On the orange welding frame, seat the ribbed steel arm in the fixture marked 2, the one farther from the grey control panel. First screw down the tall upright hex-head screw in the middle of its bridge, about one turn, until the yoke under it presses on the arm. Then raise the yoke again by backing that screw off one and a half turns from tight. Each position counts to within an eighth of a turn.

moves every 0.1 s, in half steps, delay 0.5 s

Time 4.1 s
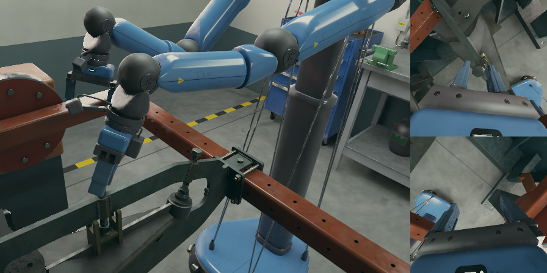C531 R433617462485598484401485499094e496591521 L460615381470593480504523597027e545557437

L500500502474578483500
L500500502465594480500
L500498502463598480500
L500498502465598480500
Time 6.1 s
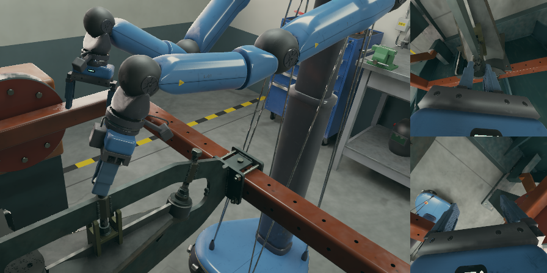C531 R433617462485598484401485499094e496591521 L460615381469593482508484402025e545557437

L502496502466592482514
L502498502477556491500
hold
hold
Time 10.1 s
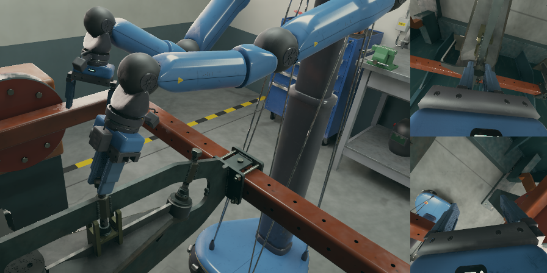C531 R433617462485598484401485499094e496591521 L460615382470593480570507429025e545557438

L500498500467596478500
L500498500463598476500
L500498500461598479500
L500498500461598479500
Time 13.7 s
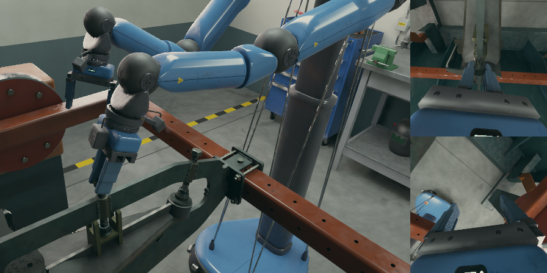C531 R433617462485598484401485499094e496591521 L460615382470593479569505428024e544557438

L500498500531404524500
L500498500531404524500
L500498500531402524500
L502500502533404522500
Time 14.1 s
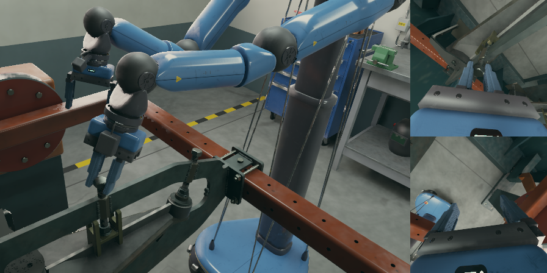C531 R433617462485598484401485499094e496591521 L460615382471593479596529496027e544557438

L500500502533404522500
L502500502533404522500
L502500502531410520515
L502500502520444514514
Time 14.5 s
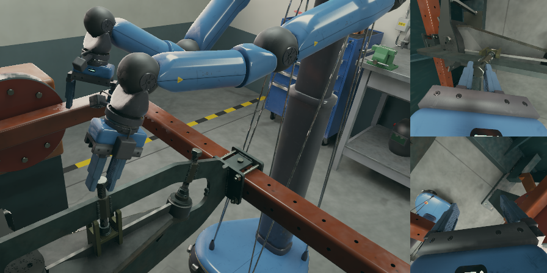C531 R433617462485598484401485499094e496591521 L460615382470593479571536560027e544557438

hold
hold
hold
L500498500500500500500
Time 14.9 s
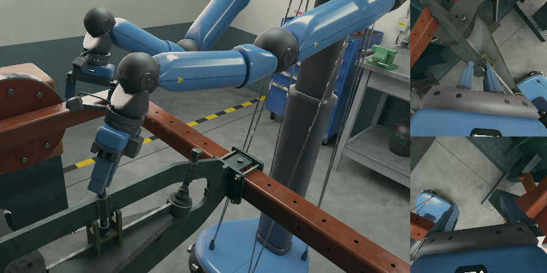C531 R433617462485598484401485499094e496591521 L460615382470593480498521598026e545557438

L498498500500502500500
L498496500496514497500
L500496500489532493500
L502496500480558486500
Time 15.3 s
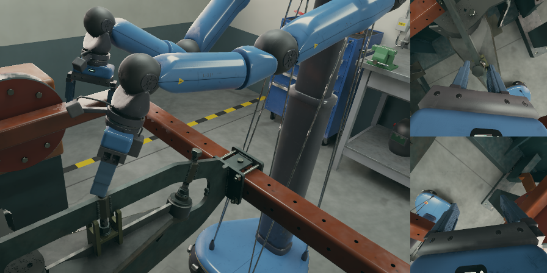C531 R433617462485598484401485499094e496591521 L460615382469593480490518598040e545558438

L502498500473580481500
L500498500471590481500
L500500502469594480500
L502500500469594480500
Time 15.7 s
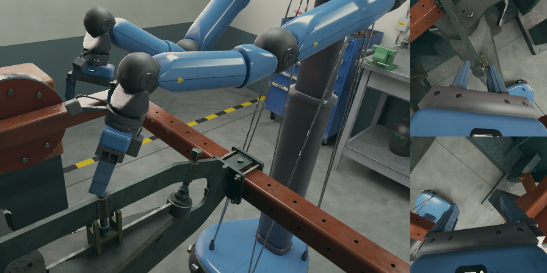C531 R433617462485598484401485499094e496591521 L460614382469593480498521598040e545557438

L500500500469592480500
L500498500469592480500
L500498502469594480500
L500498500469594480500
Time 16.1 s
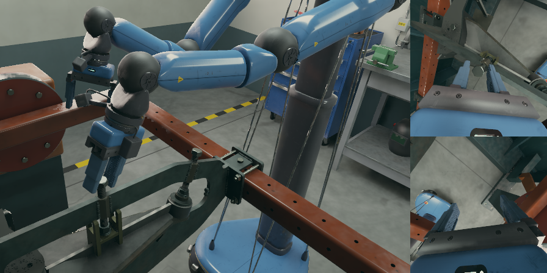C531 R433617462485598484401485499094e496591521 L460614382469593480564536568040e545557438

L502500500469592480500
L502498500469592480500
L500500502469592480500
L500498500469592480500
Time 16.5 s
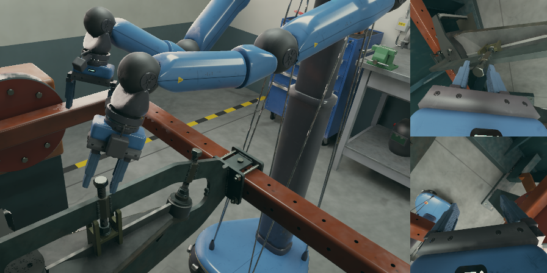C531 R433617462485598484401485499094e496591521 L460614382469593480595531499040e545558438

L500500500469594478500
L500498500469594478500
L500498502469592480500
L502500502471592479500
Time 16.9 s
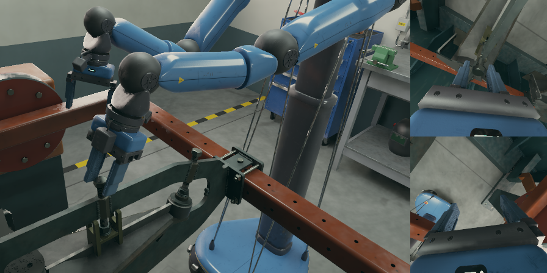C531 R433617462485598484401485499094e496591521 L460614382469593480572509431040e545558438

L502500502471594479500
L500498500469594480500
L502502500469592480500
L500498500469592480500
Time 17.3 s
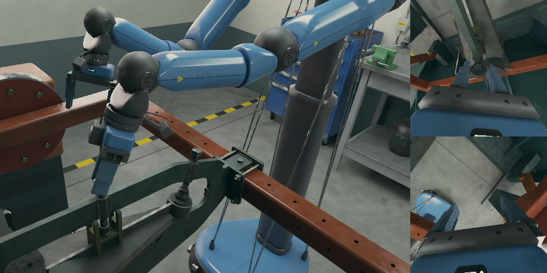C531 R433617462485598484401485499094e496591521 L460614382469593479508481402040e545557438

L500498500469594480500
L500500502469594480500
L502500500469592480500
L500500500469592480500
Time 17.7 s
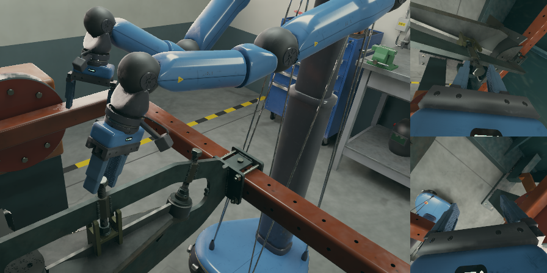C531 R433617462485598484401485499094e496591521 L460614382470593480439465429040e545557437

L500498500471588481500
L500498502483554490500
hold
L502500500500502500500
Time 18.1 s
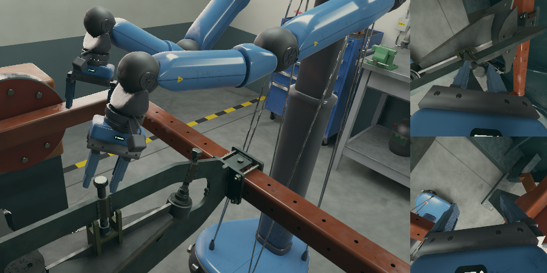C531 R433617462485598484401485499094e496591521 L460614382470593480405468496040e544557438

L500498500500500500460
L500498500
hold
hold
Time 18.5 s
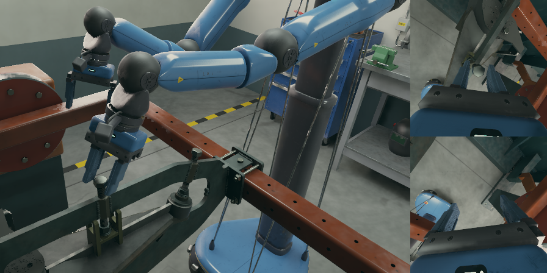C531 R433617462485598484401485499094e496591521 L460614382469593480411479539040e545558438

hold
hold
hold
hold
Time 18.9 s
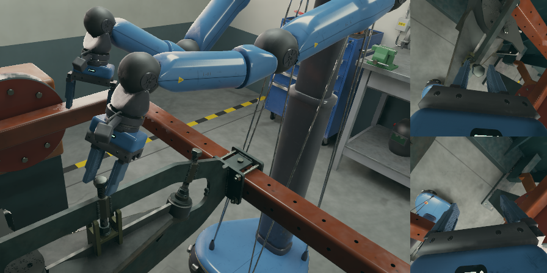C531 R433617462485598484401485499094e496591521 L460614382469593480411479540040e545558438

L500500500502494502500
L500500500513460508500
L500500500527422519500
L500500500533406524500
L500498500533404524500
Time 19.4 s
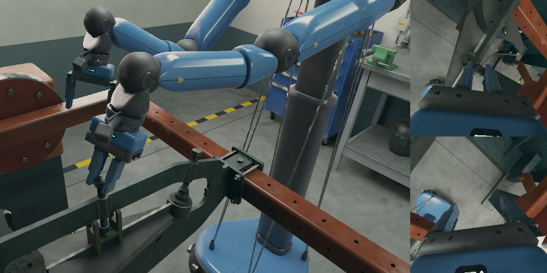C531 R433617462485598484401485499094e496591521 L460614382469593480411479539026e545558438

L500500500531404524500
L500500500531402524500
L500500500533402522500
L500500500533404522500
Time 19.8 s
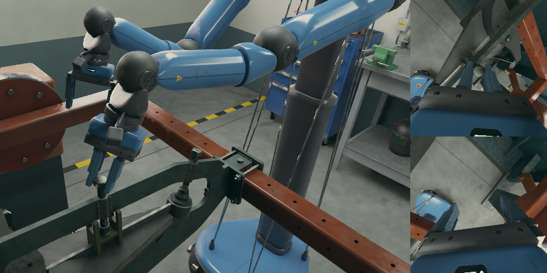C531 R433617462485598484401485499094e496591521 L460614382470593479405470499026e544556438

L500500500531404522500
L500500500533404522500
L500500502533404522500
L500500500533404522500
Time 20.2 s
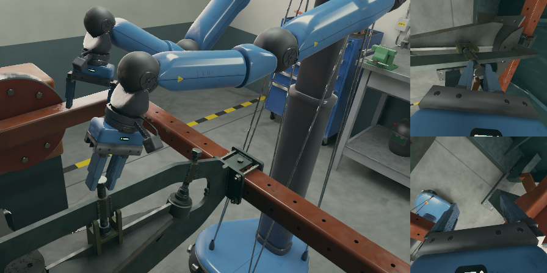C531 R433617462485598484401485499094e496591521 L460614382470593479439464429027e544557438

L500500502533404522500
L500500500531402520500
L500500502531404520500
L500500502535404526500
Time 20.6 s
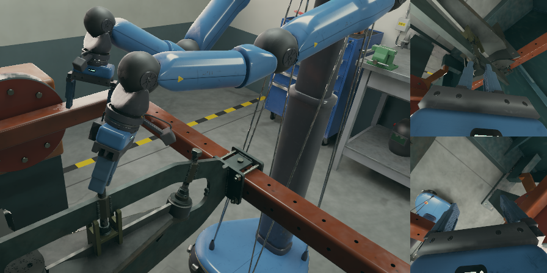C531 R433617462485598484401485499094e496591521 L460614382470593479509481402025e545557438

L500500502536404528500
L500500502535404526500
L500498500533402526500
L500498500531402524500
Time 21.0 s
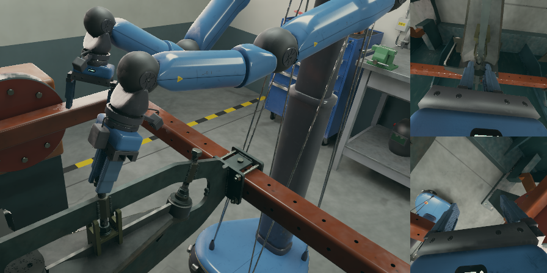C531 R433617462485598484401485499094e496591521 L460614382471593478568504426024e544557438

L500498500531404524500
L500500500531404522500
L502500500533404522500
L502500500531410522500
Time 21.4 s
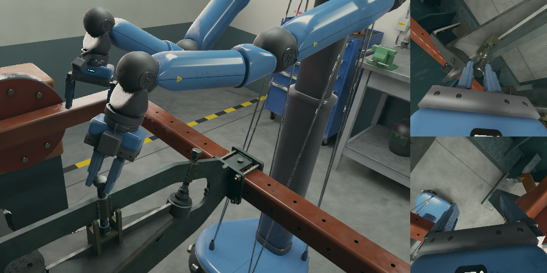C531 R433617462485598484401485499094e496591521 L460614382470593480595531504027e544556438

L502500502520444514500
L502500502507480505500
hold
hold
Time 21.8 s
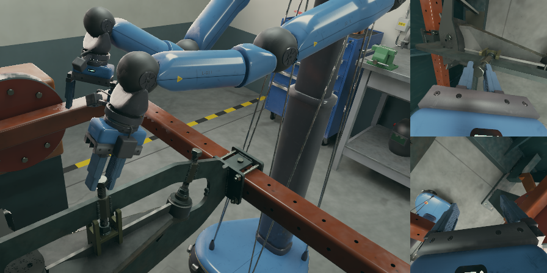C531 R433617462485598484401485499094e496591521 L460614382470593479559535572027e544557438

L502500502500500500514
hold
hold
hold
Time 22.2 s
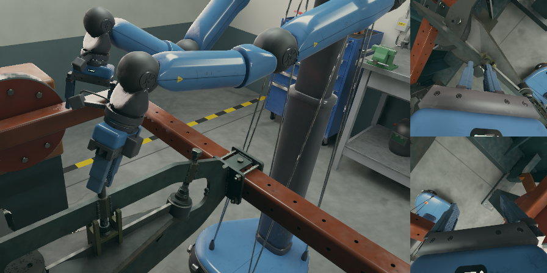C531 R433617462485598484401485499094e496591521 L460614382470593480529529591026e545557438

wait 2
L500494500
L506478503
L513462508500500500540
L522450515500500500540
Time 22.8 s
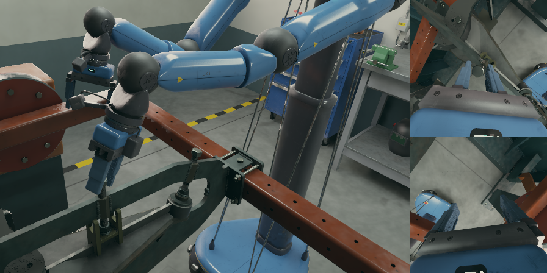C531 R433617462485598484401485499094e496591521 L460614382470593480528529591040e545558438

L529444519500500500540
L533446522500500500540
L535450524500500500531
L535462524
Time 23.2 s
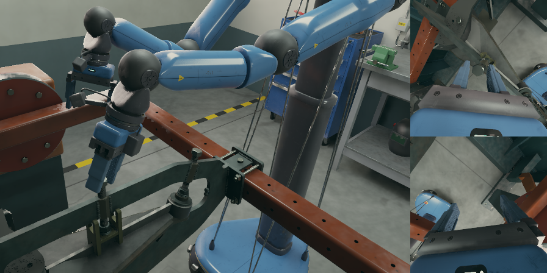C531 R433617462485598484401485499094e496591521 L461611382469593480528529591040e546562439

L531474522
L520488514
hold
hold
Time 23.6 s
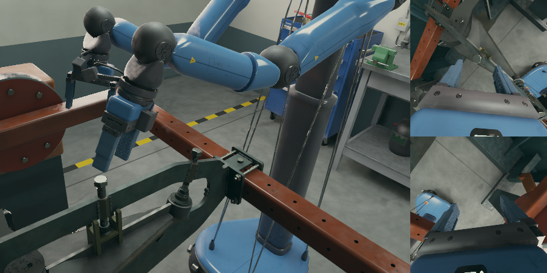C531 R433617462485598484401485499094e496591521 L467599387469593479528530591085e549570441

hold
L500498500
hold
hold
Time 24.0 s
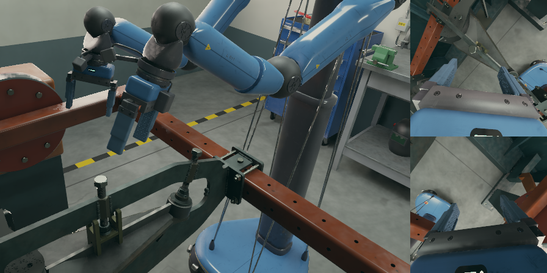C531 R433617462485598484401485499094e496591521 L473594390469593479528530591094e551574442

hold
hold
hold
hold
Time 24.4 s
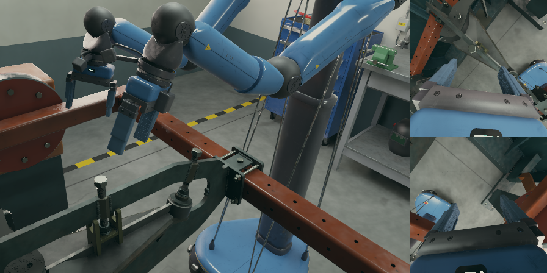C531 R433617462485598484401485499094e496591521 L473594390469593480528529591094e551574442

hold
hold
hold
hold
